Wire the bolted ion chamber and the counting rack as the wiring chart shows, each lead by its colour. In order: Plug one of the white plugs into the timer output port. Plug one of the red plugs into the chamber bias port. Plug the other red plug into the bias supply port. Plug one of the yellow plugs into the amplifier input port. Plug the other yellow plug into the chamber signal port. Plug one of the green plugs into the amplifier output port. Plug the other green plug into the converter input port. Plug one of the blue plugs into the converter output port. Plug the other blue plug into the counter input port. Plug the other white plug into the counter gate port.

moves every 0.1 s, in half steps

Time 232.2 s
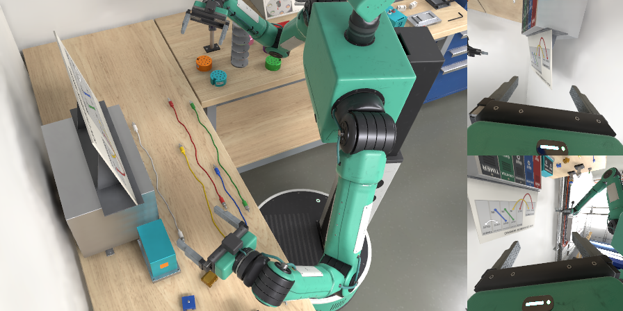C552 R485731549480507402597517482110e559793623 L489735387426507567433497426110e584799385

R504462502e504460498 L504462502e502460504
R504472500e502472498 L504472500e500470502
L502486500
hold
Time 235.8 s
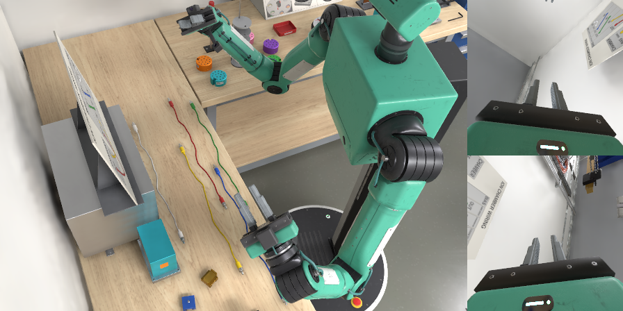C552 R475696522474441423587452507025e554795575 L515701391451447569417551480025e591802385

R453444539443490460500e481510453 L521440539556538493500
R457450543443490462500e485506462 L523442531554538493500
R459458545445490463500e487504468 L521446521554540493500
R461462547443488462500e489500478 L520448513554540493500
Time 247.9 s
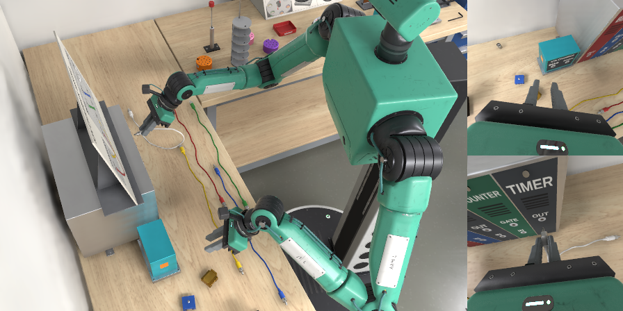C552 R436804512439575474461500592013e544790576 L495791403432573498506508600025e604791360

hold
R494498496
R486496494
R484496494
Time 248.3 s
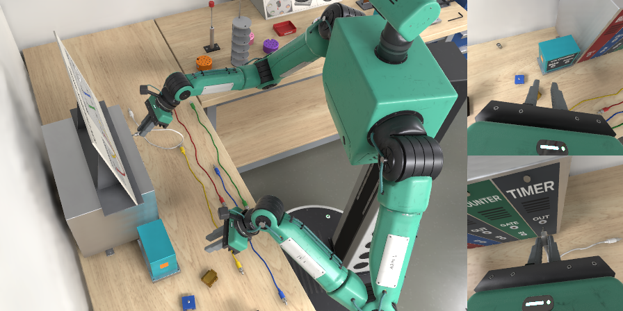C552 R434803511439575474460500592013e543789574 L495791403432573498506508600025e604791360

R486496494
R488498494
R486498494
R486498494
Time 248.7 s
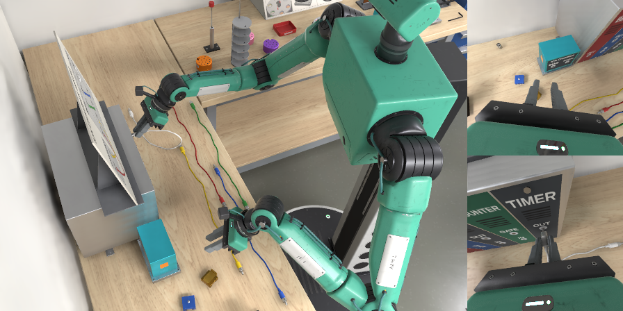C552 R431803510439575474461500592013e540789572 L495791403432573498506508600025e604791360

R486498492
R482498492
R480498491
R482498492
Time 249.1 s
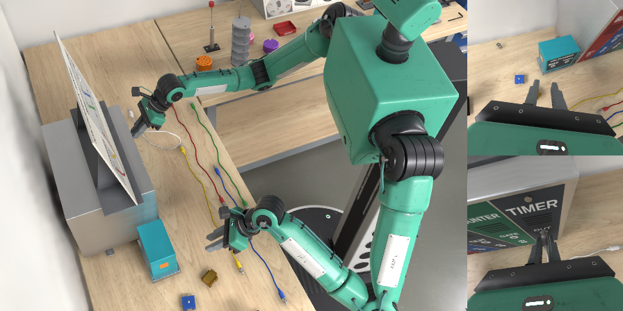C552 R429803509440576474460500592013e538788570 L495790403432573498506508600025e603791360

R490498496
R498498498
R504498502
R506498502
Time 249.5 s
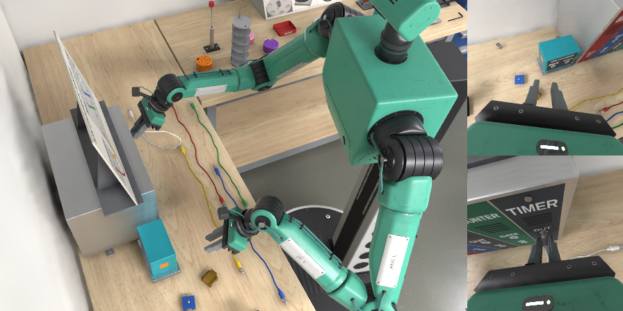C552 R429804509439575474460500592013e538788571 L495791403432574498506508600025e603791360

hold
hold
hold
L502498500
R504498500500500500512 L506498498500506500500
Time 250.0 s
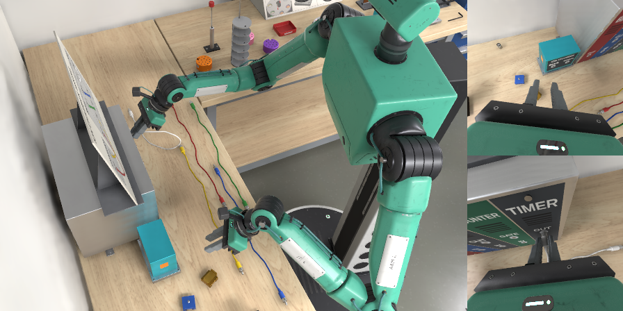C552 R429804509439575474461500592013e539788571 L495791403432573498506508600025e604791360

L514498496500516498500
R508494500 L526498489502526496500
R514486502 L539496479502534496500
R532478501500494500500 L549496473502540496500
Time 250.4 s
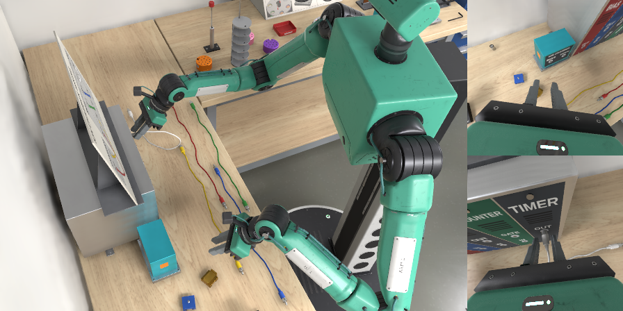C552 R430802509439575474461500592025e539788571 L500791400435575511523507597025e610784350

R552470495500484500500 L553496473502540496500
R566472486500474500500 L555496473502540494500
R573478476500468500500 L555496473502540494500
R575490468500464498500 L551496473502540494500
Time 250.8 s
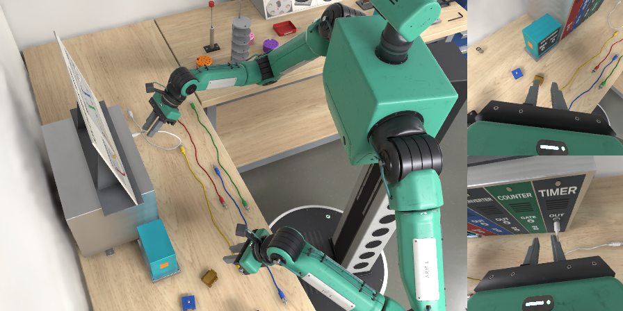C552 R443797506444575465446499584025e543788578 L511790394443577530551504586025e623766335

R573494462500462498500 L547496475502540494500
R571500458500460500500 L539496481502536494500e521436467
R571504456500460500500 L528498489502530496500
R571506458500462500500 L518498496500522498500
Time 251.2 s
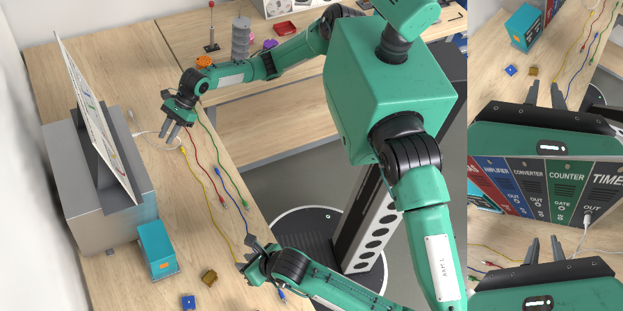C552 R458797497457576451425499566025e546787584 L519790389456578544571500570025e628752327

R569508458500462500500
R569512456500462500500e506504498
R569514454500462500500
R567516454500462498500
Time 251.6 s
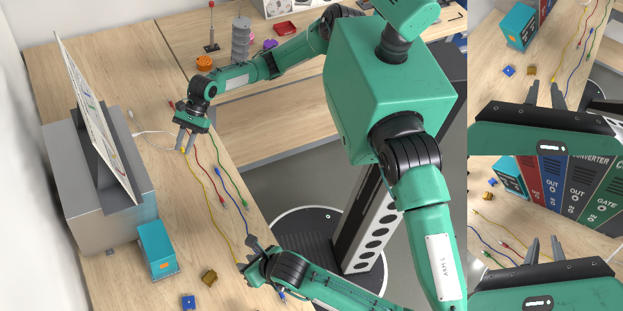C552 R473800487472576441409499542025e548787584 L520790389458578546574500567025e628750326

R565518456500462498500
R565522456500462500500
R565526456500462500500
R563528458500462500500
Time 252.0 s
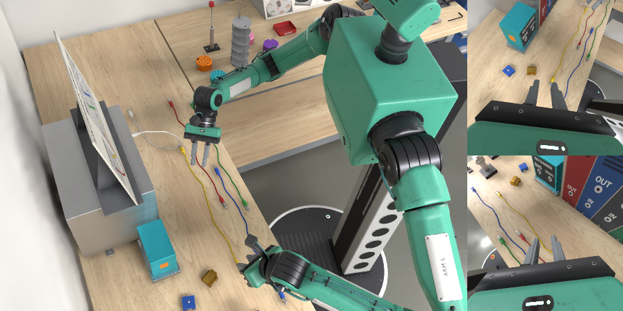C552 R486805477490576436401500515025e548788583 L520790389458578546574500567025e628750326

R559532460500462500500
R555538461500462500500
R551544463500462500500
R545550467502462500500
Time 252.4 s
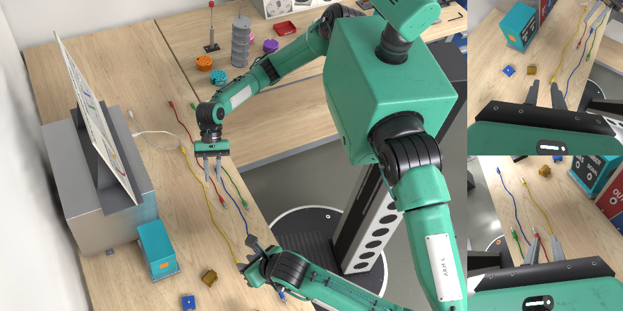C552 R498813468508576436401500487025e546789578 L520790389458578546574500567025e628750326

R535550475502462500500
R526544483500464500500
R516532494500470500500
R508518498500480500500
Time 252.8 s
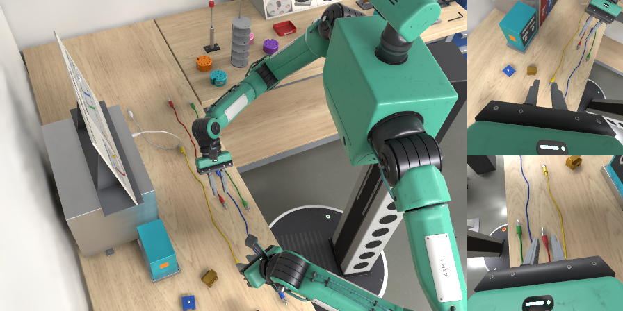C552 R503823464524577441408500462025e543790573 L520790389458578546574500567025e628750326

hold
hold
hold
hold
hold
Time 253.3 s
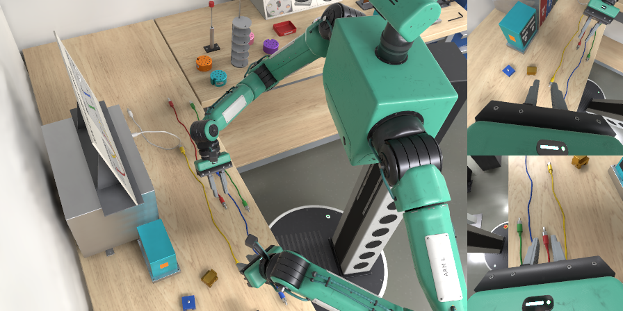C552 R504824464527577442409500459025e542790573 L520790389458578546574500567025e628750326

R500498506 L504498504
hold
hold
hold
R504504496
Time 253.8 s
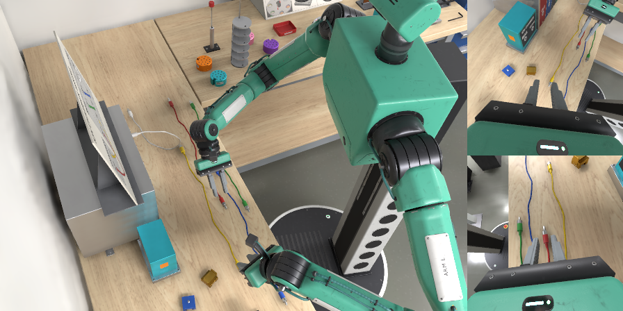C552 R504824464526577442409500459025e542789573 L520790389458578546574500567025e628750326

R508512490
R508522488500498500500
R508530492
R506526496
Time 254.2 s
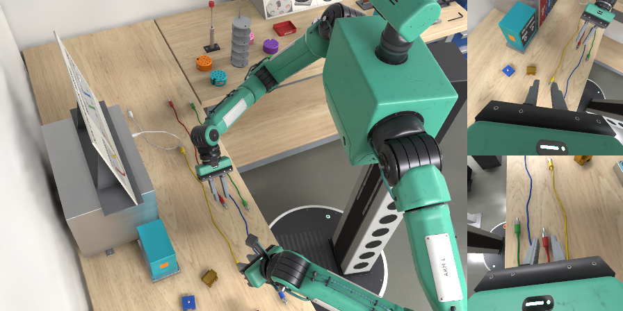C552 R505828462527577442409500458025e543791571 L520790389458578546574500567025e628750326

R502518500
R500508502
R502502502
hold
